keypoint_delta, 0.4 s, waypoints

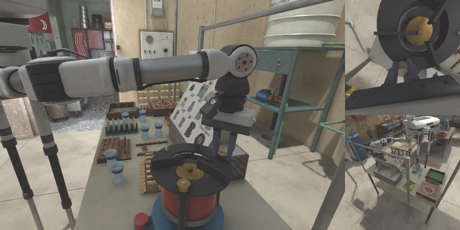R 132 242 378, 0 100 0, -85 0 53, 24. Base. Camera 471, 1 35 94, 100 -2 0

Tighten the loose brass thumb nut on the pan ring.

R501500501464500503537500496 B500500500
